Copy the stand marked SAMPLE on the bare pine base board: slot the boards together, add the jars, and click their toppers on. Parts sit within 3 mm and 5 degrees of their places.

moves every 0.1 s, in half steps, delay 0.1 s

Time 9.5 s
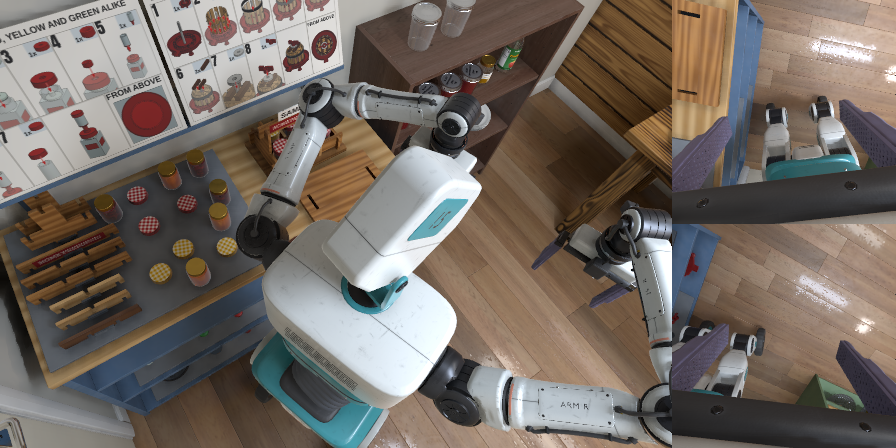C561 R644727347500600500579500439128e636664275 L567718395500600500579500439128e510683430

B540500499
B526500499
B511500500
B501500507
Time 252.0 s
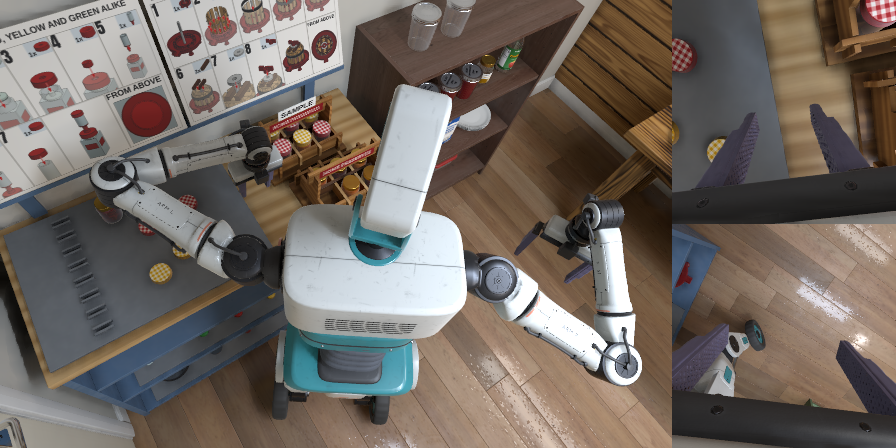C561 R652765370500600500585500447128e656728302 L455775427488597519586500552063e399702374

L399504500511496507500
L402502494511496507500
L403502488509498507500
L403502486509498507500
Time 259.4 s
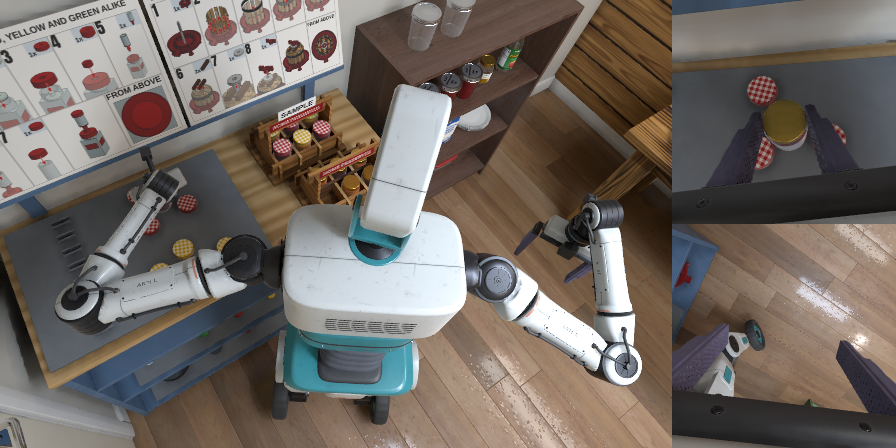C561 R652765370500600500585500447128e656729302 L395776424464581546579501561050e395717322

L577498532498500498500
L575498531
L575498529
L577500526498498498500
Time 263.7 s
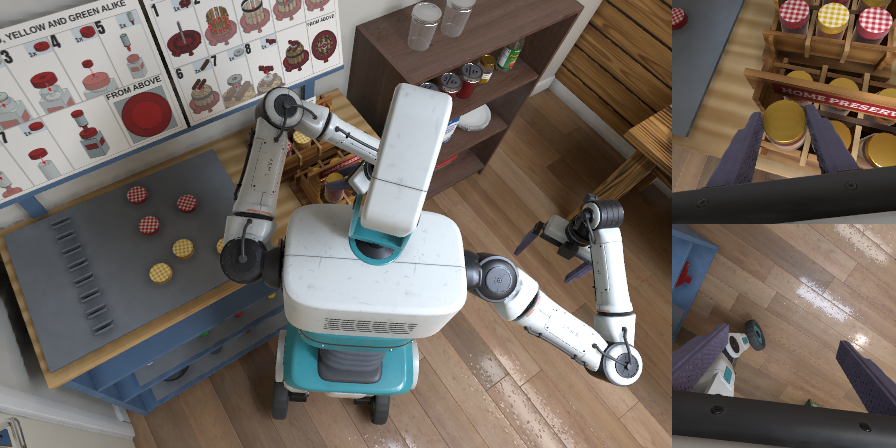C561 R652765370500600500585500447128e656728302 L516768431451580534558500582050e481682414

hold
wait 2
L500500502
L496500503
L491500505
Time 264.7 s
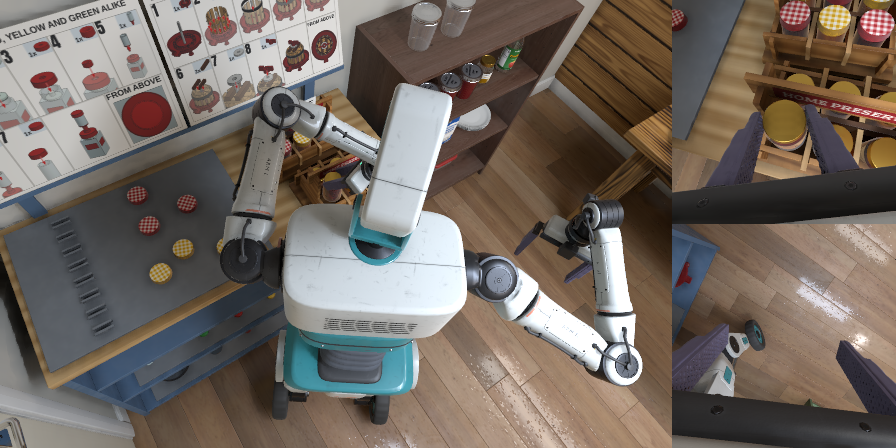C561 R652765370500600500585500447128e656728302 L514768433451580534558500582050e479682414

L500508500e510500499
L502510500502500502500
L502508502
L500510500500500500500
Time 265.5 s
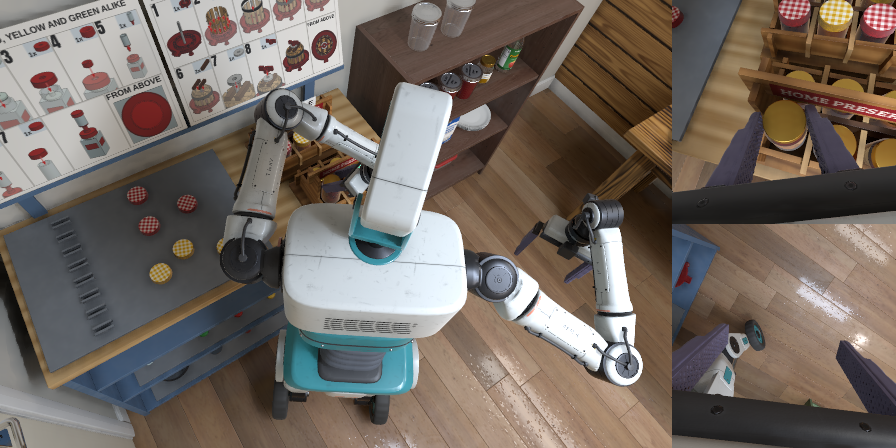C561 R652765370500600500585500447128e656728301 L514773433450580534558500582050e481684415

L500510498
L500510498
L502510500
L502510500
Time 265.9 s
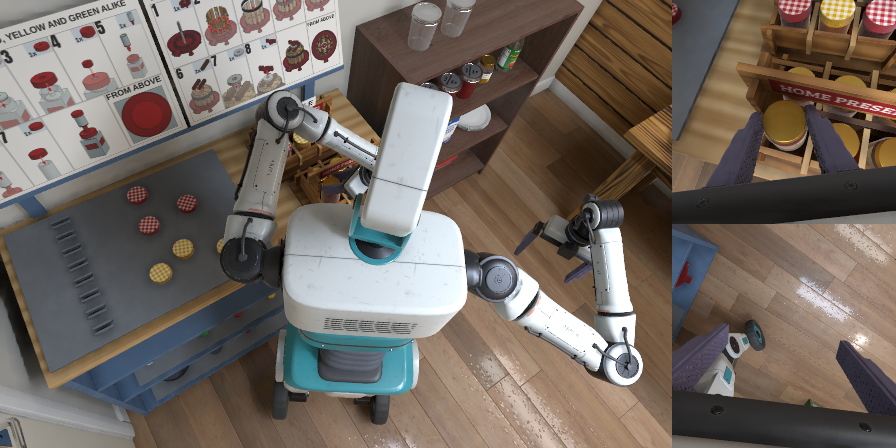C561 R652765370500600500585500447128e656728301 L514775433450580534558501582050e482686415

L500510498
L500510498
L500510500
L500510500
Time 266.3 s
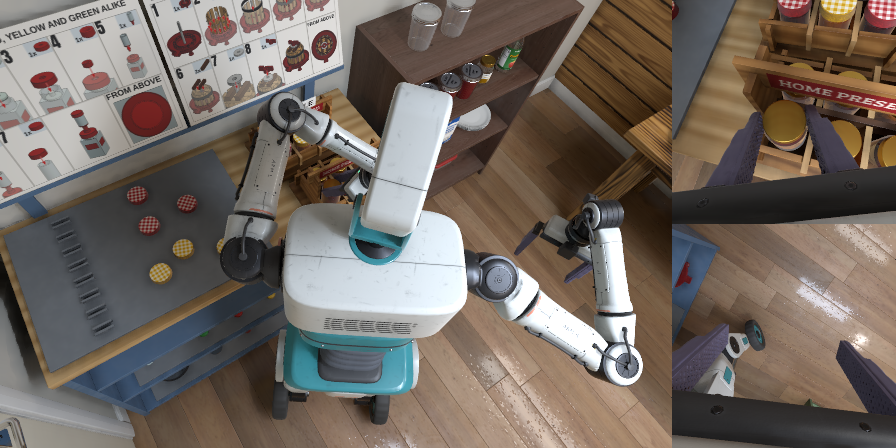C561 R652765370500600500585500447128e656728301 L514778433450580535558501582050e482687416

L500510500
L502510500
L502508500
L500508500
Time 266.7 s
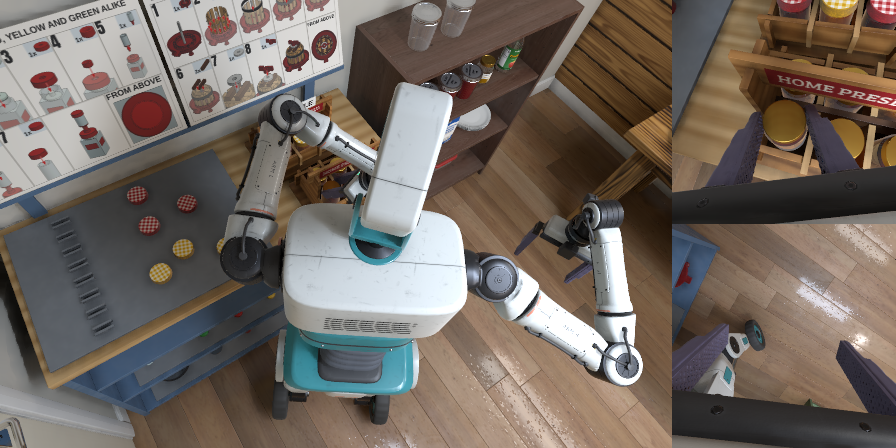C561 R652765370500600500585500447128e656728301 L514780433450580534558501582050e483689416

L500510500
L500512500
L500508500
L500506500
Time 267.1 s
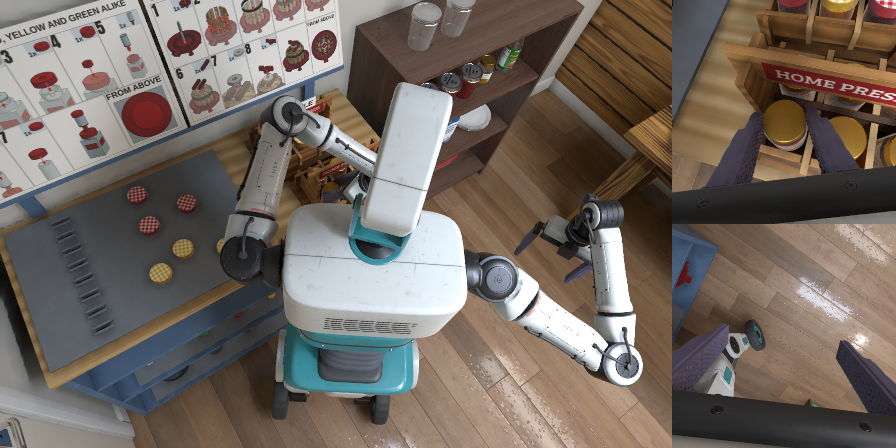C561 R652765370500600500585500447128e656728301 L514783433450580534558500582050e483691416

L500504500
L498504500
L500506500
L500506500
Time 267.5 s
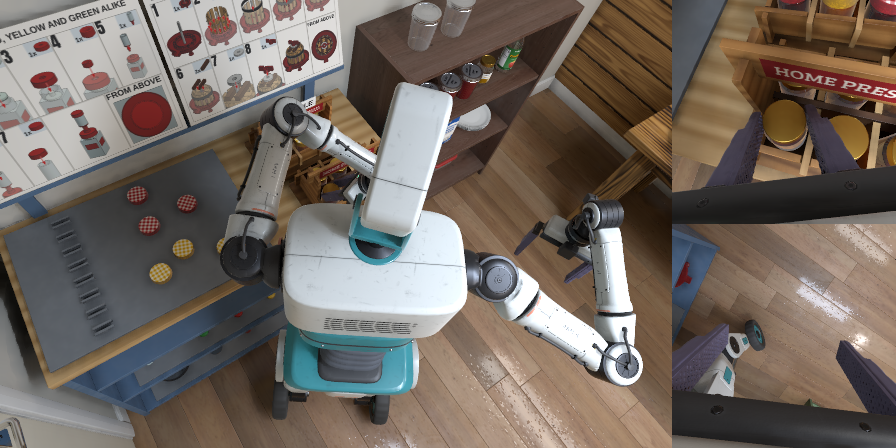C561 R652765370500600500585500447128e656728301 L514784433450580534558501582050e484692416

L500504500
L500504500
hold
L500498500
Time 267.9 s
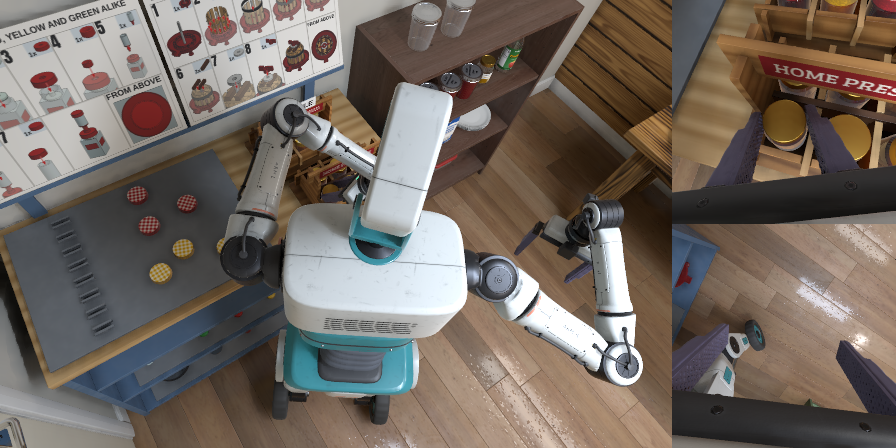C561 R652765370500600500585500447128e656727301 L514785433450580535558500582050e484692416

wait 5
L500498500500500500514
L500500498500500500507
hold
hold
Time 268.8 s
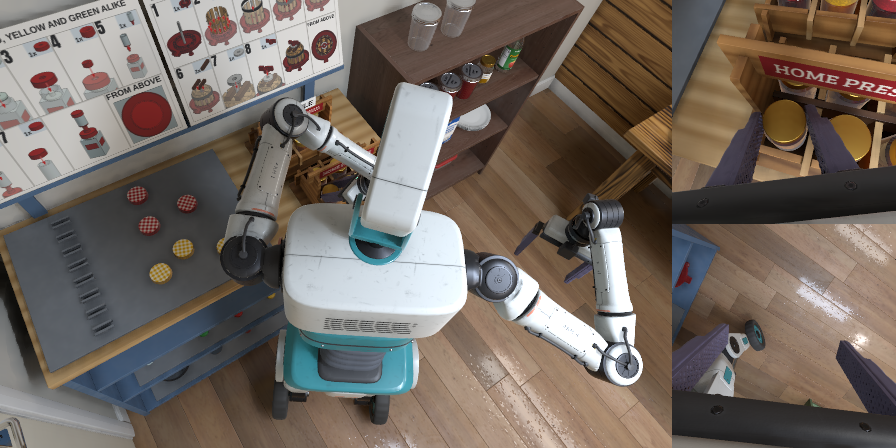C561 R652765370500600500585500447128e656728301 L514785433451580535558500582050e484692416

hold
hold
hold
L504492497
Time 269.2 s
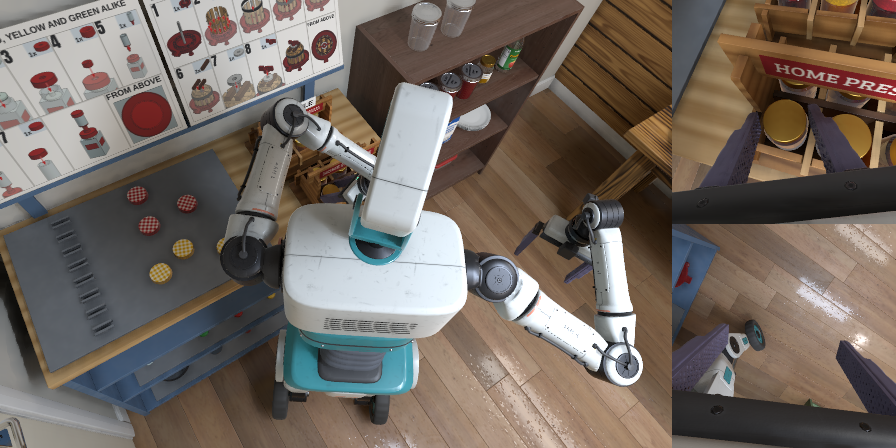C561 R652765370500600500585500447128e656728301 L514785433450580534558500582057e484692416

L509478491
L513466490
L518460488
L515468490
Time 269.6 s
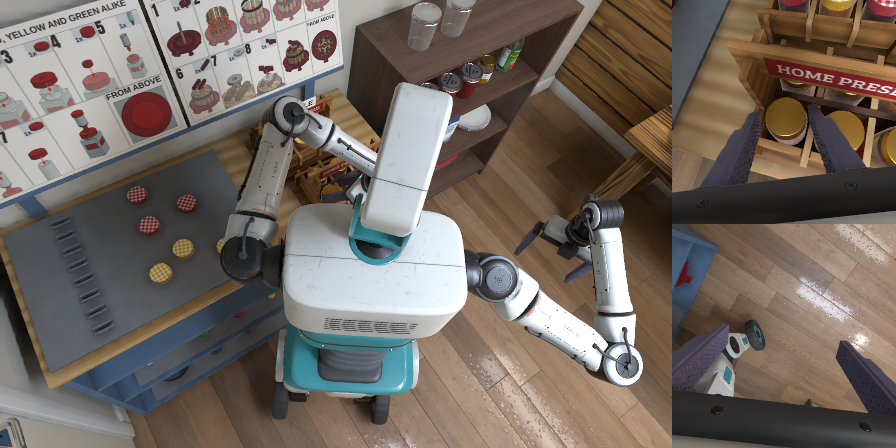C561 R652765370500600500585500447128e656728301 L517779431451580535558500582057e485689415

L506484497
hold
hold
hold
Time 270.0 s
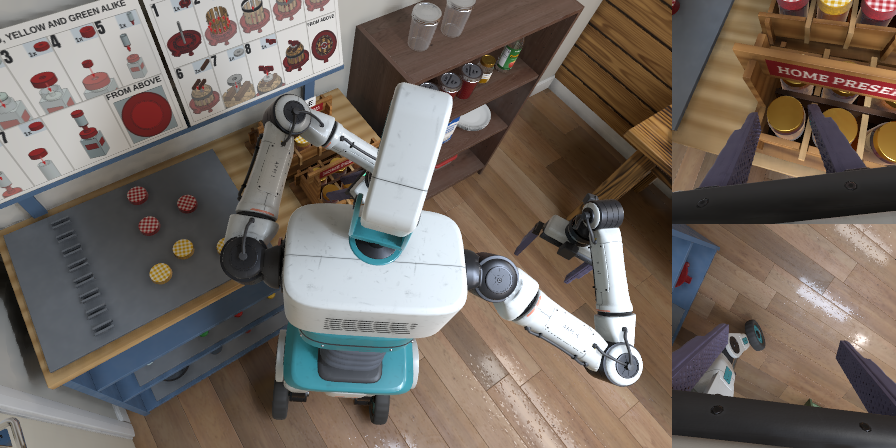C561 R652765370500600500585500447128e656728301 L517777430451580534558500582057e485688415

hold
L499498488497502494500
L499494474492504487500
L493490459484508480500
L480492451481510475500
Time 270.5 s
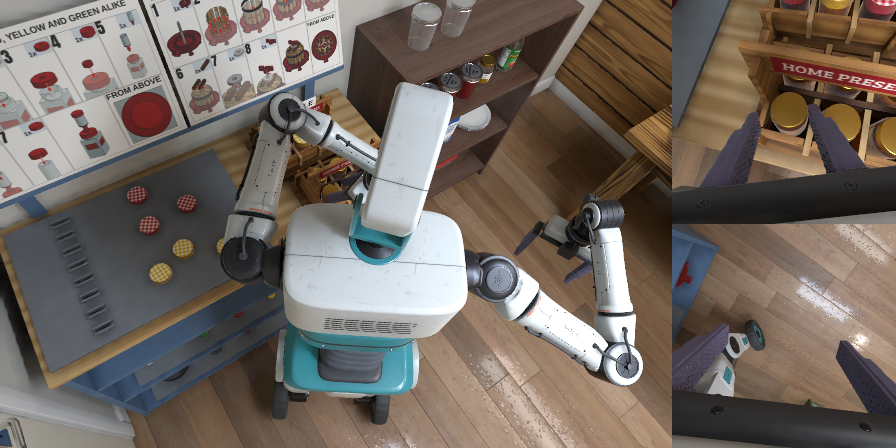C561 R652765370500600500585500447128e656728301 L517776426457584532560500580057e477686416

L460496451479510473500
L441502454479508475500e372496488
L425508458479506477500
L414510463478504479503
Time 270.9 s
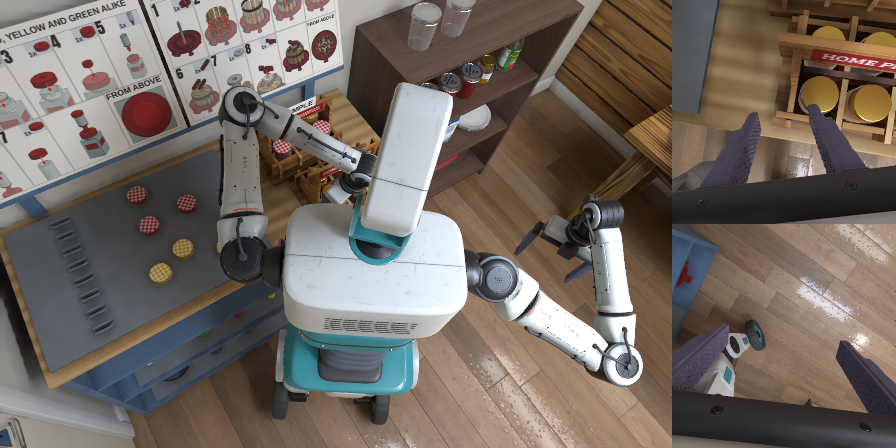C561 R652765370500600500585500447128e656728301 L507775416476595521565500576057e450685413

L409512473484500482500
L405512484488498486506
L405514504e390520428
L405518523496496500503
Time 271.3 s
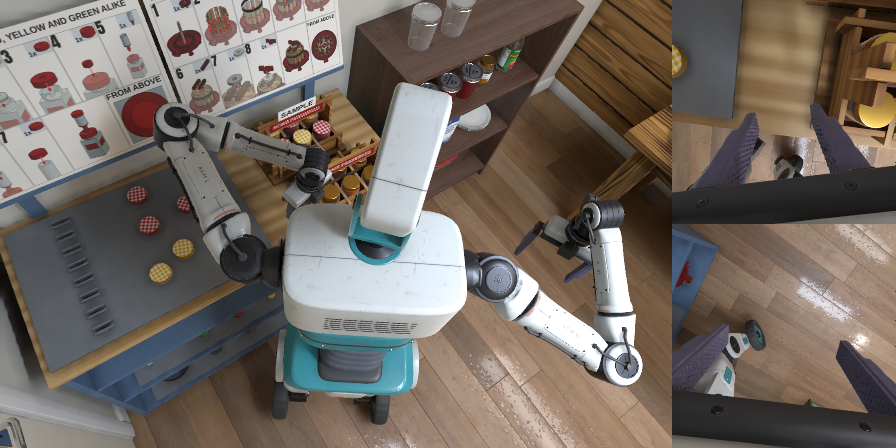C561 R652765370500600500585500447128e656728301 L487778412489599510566499575063e420691399

L405520535
L407520539500496500504
L407520537500496500500e448520433
L405520533500496502500
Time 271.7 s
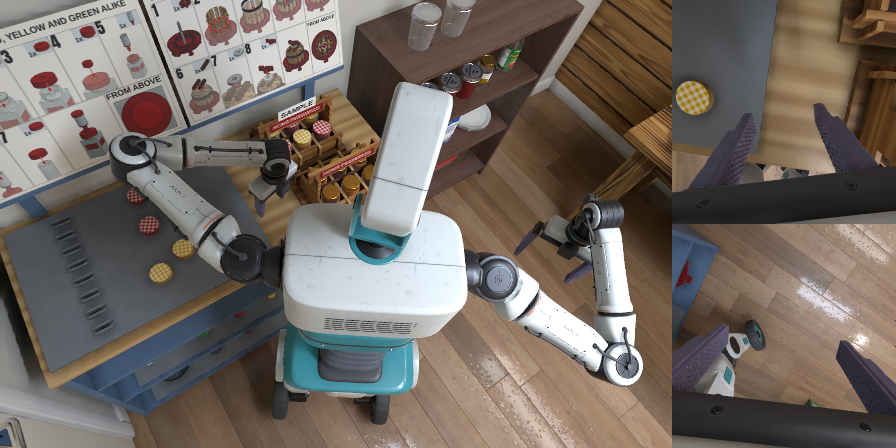C561 R652765370500600500585500447128e656728301 L466782419490599509564500577070e405696383

L405520523502494502500
L402520512502492502500
L399520506501492504500
L399520502501492504500
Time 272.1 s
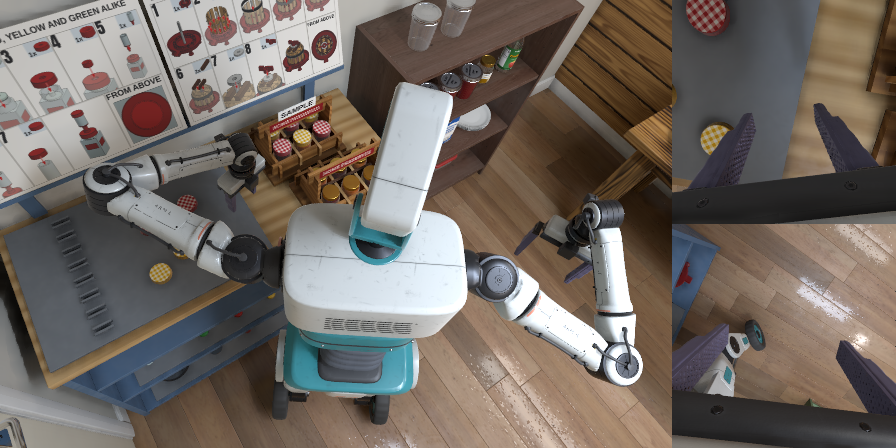C561 R652765370500600500585500447128e656728301 L445787423489599509561500580070e397702368

L399522502501492504500
L399524504501494504500
L400524510502494502500
L406524515502494502500
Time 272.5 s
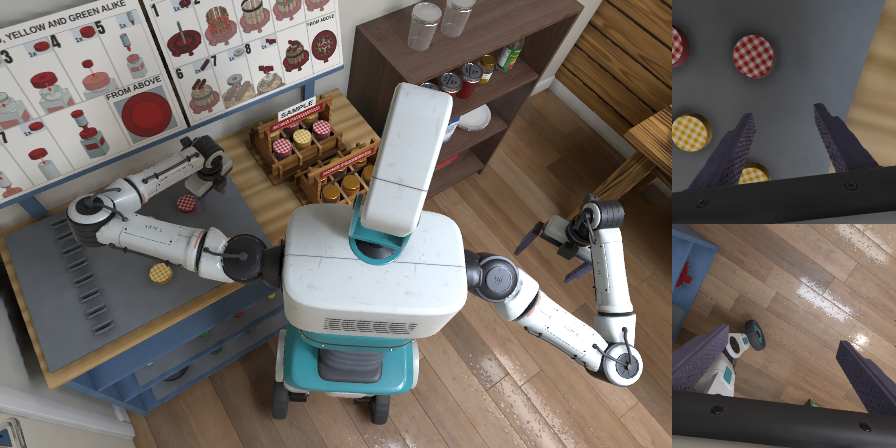C561 R652765370500600500585500447128e656728301 L423792424487599509556500583070e393707355

L430520514
L458516513
L477512509
L485508504
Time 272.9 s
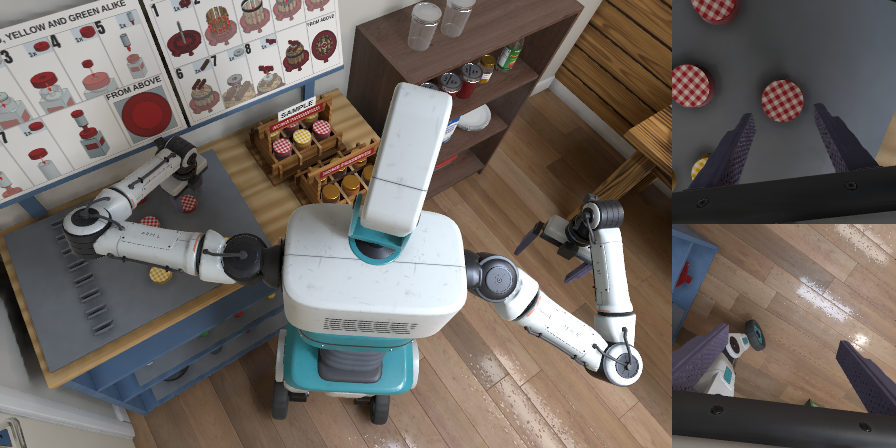C561 R652765370500600500585500447128e656728301 L409796427486599509555500584070e393708354

hold
hold
hold
L500508502
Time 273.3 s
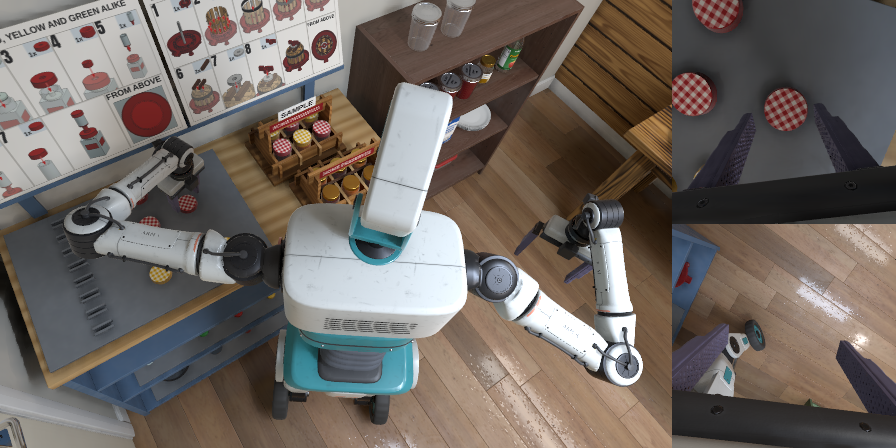C561 R652765370500600500585500447128e656728301 L408797427486599509555500584070e393708354

L498518502
L496528503
L493532505502500500497
L496528503502500500496
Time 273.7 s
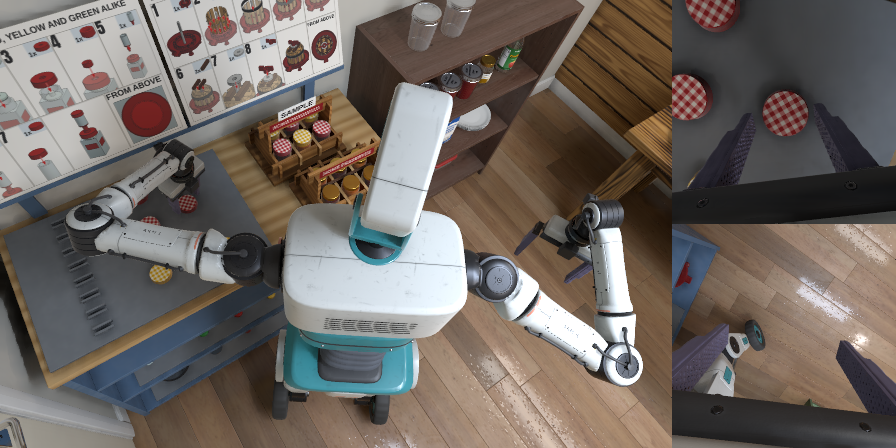C561 R652765370500600500585500447128e656728301 L407802428486599509555500584070e393708356

L498520502500500500508
L500510502
hold
hold
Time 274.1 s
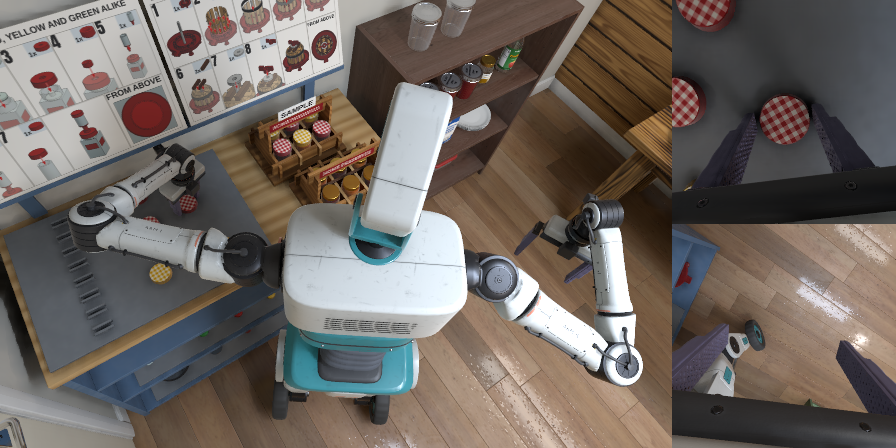C561 R652765370500600500585500447128e656728301 L407805429485599509555500584066e393708357

L500500498500500500497
hold
L500500500
hold
